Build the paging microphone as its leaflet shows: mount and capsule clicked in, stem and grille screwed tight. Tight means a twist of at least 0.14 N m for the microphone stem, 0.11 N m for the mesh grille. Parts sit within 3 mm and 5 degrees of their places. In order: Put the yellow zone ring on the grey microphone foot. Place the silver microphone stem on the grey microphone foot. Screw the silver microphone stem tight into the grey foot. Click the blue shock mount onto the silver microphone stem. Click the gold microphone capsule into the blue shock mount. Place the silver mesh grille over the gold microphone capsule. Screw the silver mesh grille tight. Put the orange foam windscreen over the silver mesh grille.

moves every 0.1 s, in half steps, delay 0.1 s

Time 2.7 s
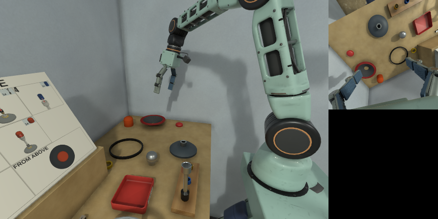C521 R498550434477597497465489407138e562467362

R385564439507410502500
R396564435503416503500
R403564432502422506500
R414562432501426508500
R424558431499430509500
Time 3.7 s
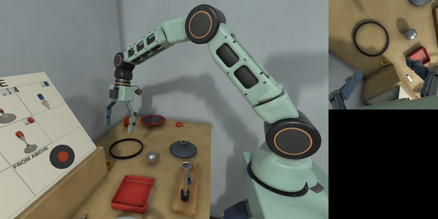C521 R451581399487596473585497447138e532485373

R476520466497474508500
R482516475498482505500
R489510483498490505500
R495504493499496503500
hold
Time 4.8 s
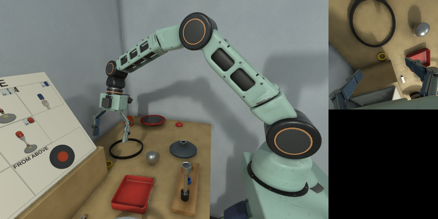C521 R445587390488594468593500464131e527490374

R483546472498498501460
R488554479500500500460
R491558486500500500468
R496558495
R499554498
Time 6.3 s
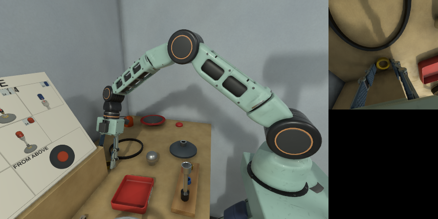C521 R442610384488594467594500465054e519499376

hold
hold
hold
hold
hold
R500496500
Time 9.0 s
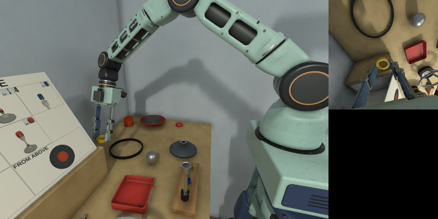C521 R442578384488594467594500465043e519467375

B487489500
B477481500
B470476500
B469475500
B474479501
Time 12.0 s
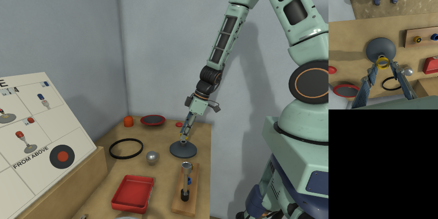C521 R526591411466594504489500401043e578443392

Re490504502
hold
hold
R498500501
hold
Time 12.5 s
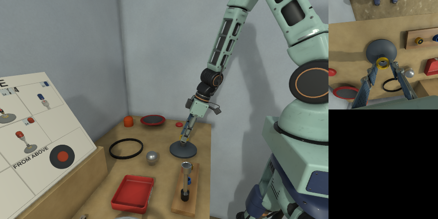C521 R526593411466594504488500401043e577445393

hold
hold
R500502500
R498508501499500503500
R498510501
R498510501
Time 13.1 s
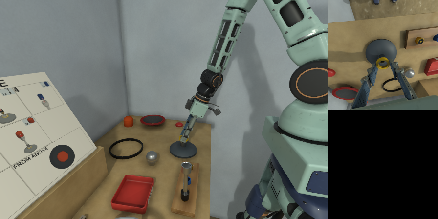C521 R526594411465594503488499401043e575445393

R500510500
R501512502
R499512503
R500510500
R500510500
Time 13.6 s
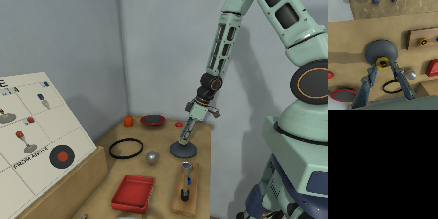C521 R525597411465594503488499401043e571447394

R500510500
R500510500
R500512500e477508491
R500512500e475508490
R500510500
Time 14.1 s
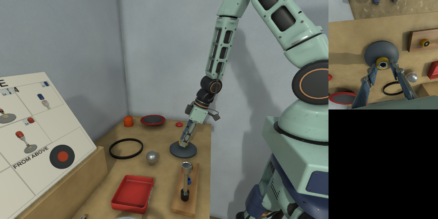C521 R526600411465594503488499401043e566449393

R500510500
R500512500
R500510500e479510495
R500500500e500500500
hold
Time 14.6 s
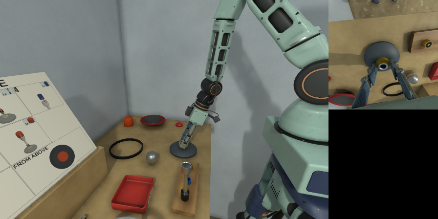C521 R526602411465594504488499401043e562451392

hold
hold
hold
hold
R499500498500500500523
hold
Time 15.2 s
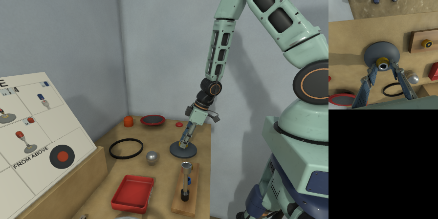C521 R526602411465594504488500401043e563451393

hold
hold
hold
hold
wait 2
R500482500
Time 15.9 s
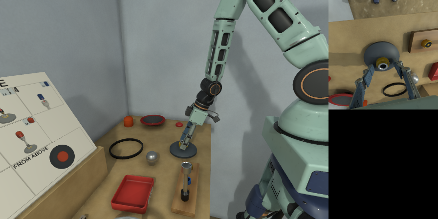C521 R525602411465594504488500401066e563451392

R499464498500500500503
R494454485500498500500
R487454473499494498500
R481452462499492498494
R473446440502488499500
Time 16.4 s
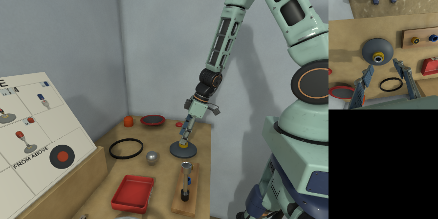C521 R524593408466594503490500400069e572444389

R466442412504484499492
R464442396504480499500e512466392
R471448397502482495500e522474406
R483460410501484491500e518482424
R488466419499486487500e516488442
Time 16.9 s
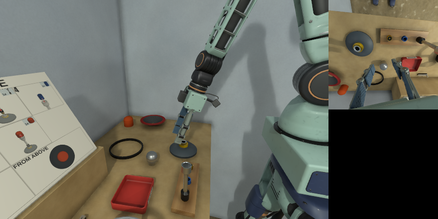C521 R515576383468595501507503400061e578435366

R492470422498486484500e517492459
R496466412500484477503
R502464394501480470500
R508466392504478471496
R513476401503476475500
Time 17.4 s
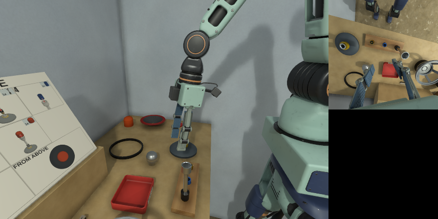C521 R514567358488599498524501403064e582433353

R515492417502478482500
R514506437502484489500
R510516458500490496500
R505520479499494498500
R502512495
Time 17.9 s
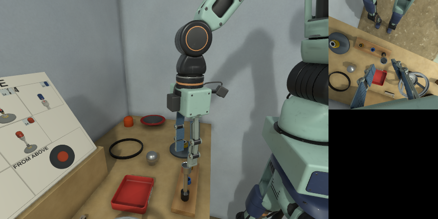C521 R518567341500600501538501408058e579434348

R500504500
hold
hold
hold
R503512501500500500492
R505526502500502500500
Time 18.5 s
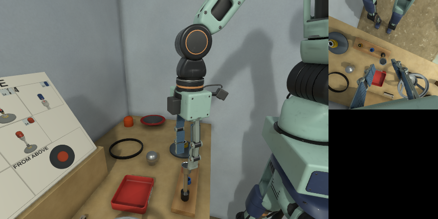C521 R518568341500600500539500408058e578434348

R505538502
R503542501
R502534499
R500522500
R500510500
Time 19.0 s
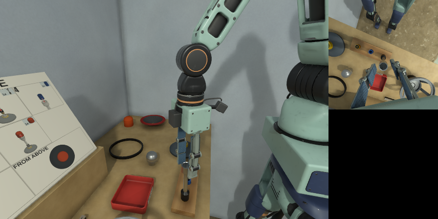C521 R519577341500600500538500407050e571436347

hold
hold
R500500500500500500488
hold
hold
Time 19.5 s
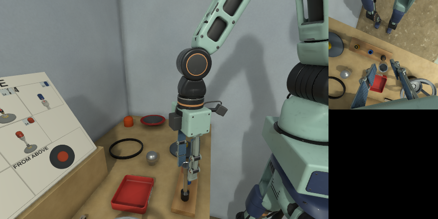C521 R519579341500600500538500407046e570437347

hold
R500500500500500500479
hold
hold
hold
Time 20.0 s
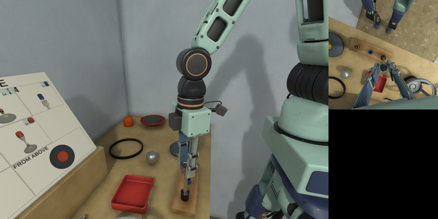C521 R519579341500600500538500407028e570437347

hold
hold
R500484500
R498466501
R487448511499502503500
R471438526500504504500
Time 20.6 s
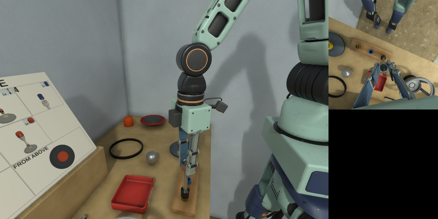C521 R519575341500600500538500407028e573436347

R448438550501506513500
R431448571502508521500
R430458591501510525500
R439468603503510525500
R457474613507512519500
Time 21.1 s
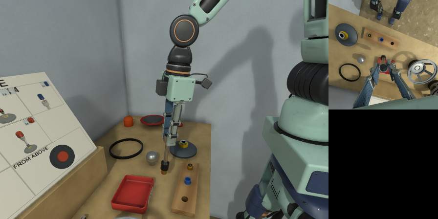C521 R505561356486599500532505405028e581433352

R479480617507512508500
R503488619504512499500
R527496616502512489500
R552502608499512481500
R569506598493514477500
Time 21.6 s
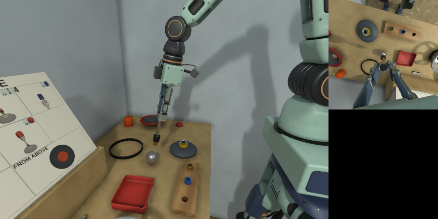C521 R501556388482598505521509403028e579434358

R578514581492516479500
R576518563494514483500
R567522547496512489500
R551524532498510494500
R531522518501506497500
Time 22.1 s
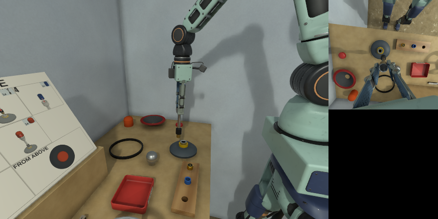C521 R519559408498600500510500401028e575436365

R514518508502504499500
R505510502
R503504501
hold
hold
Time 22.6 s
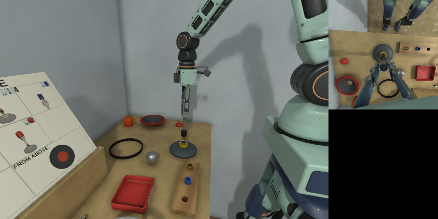C521 R525564411500600500505500400028e574436367

hold
R499502498
R497506499
R498510501
R498510501
R500510500
R500510500
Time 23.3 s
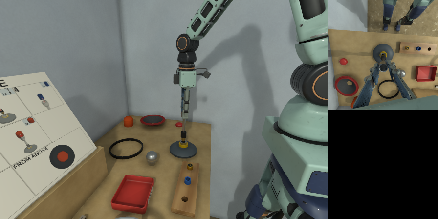C521 R525566411500600500505500400028e573437367

R500510500
R500510500
R500510500
R500510500
R500510500
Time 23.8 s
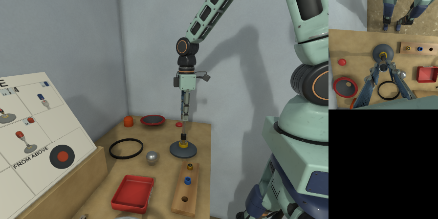C521 R525569411500600500505500400028e571438368

R500510500
R500510500
R500510500
R500510500
R499512498
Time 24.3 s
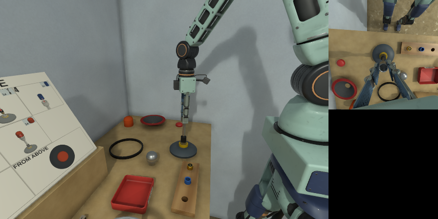C521 R525572411500600500505500400028e569439369

R500500500
hold
hold
hold
hold
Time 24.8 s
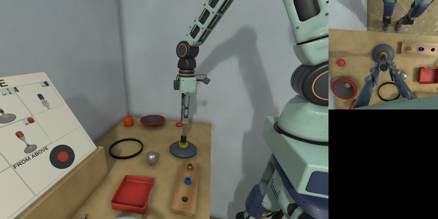C521 R525572411500600500505500400028e570439369

hold
R499500498500542500500
R499500498500586500500
R499500498500604500500
R499500498498604501500
R499502498498602501500
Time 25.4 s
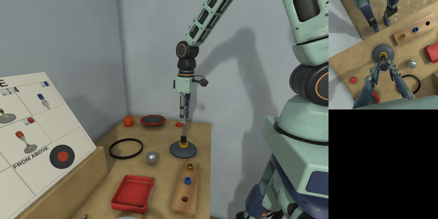C521 R525572411500600500447500415028e568439367

R499502498498604501500
R499502498498604501500
R499502498498604501500
R499502498500602500500
R499502498500602500500e477510474
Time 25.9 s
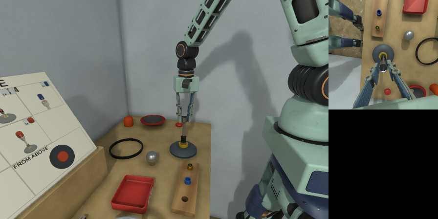C521 R525572411500600500401500487028e564440362

R499502498500602500500
R499502498500602500500
R499502498500604500500
R499502498500602500500
R499502498500604500500
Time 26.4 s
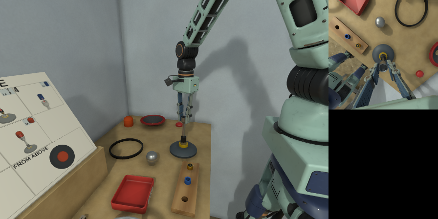C521 R525572411500600500441500581028e558443356

R499502498500602500500e468520467
R499502498500604500500
R499502498500600500500
R499502496500582500500
R499502496500560500500
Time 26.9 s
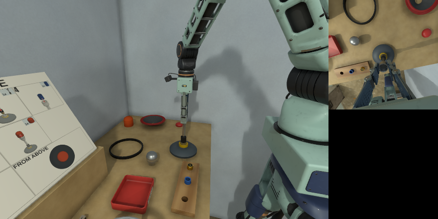C521 R525572412500600500531500595028e550448347

R499502496500532500500
R499502496500510500500
hold
hold
R500500500500500500500
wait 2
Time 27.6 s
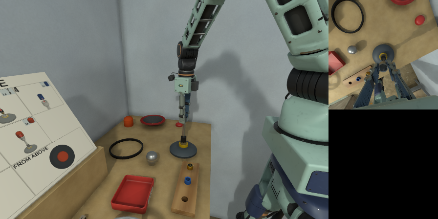C521 R525572412500600500551500586028e548450345

hold
R499502498500478500515
R499502496500456500512
R499502498500428500500
R503500501500404500500
R503500501500394500500
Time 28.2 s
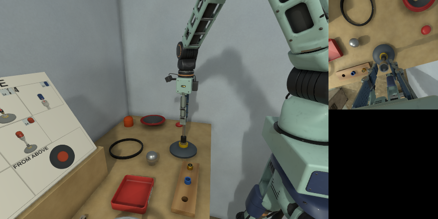C521 R524572411500600500521500598040e551448348

R500500500502392499500
R500500500502392499500
R500500500500392500500
R501500502500394500500
R501498502500392500500
